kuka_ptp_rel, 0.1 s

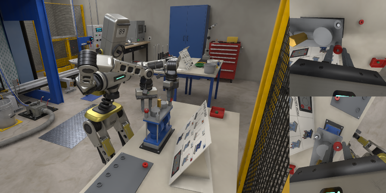R joints 134 29 -124 110 -56 71 111, 387 -109 245, 0 0 -100, -74 -68 0, 28. L joints 101 31 -86 98 -79 98 -116, 432 97 246, 0 0 -100, 9 100 0, 27. Torso joints 383. Base. Camera 877 -859 696, -51 77 -39, 83 55 -1

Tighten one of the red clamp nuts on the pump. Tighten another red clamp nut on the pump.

R: PTP_REL {A1 1.46, A2 -0.94, A3 -1.79, A4 -0.02, A5 1.53, A6 -1.26, A7 5.63}
R: GRIP(19.2)
L: PTP_REL {A1 -0.27, A2 0.07, A3 0.41, A4 -0.07, A5 -0.18, A6 0.32, A7 -7.06}
L: GRIP(17.2)
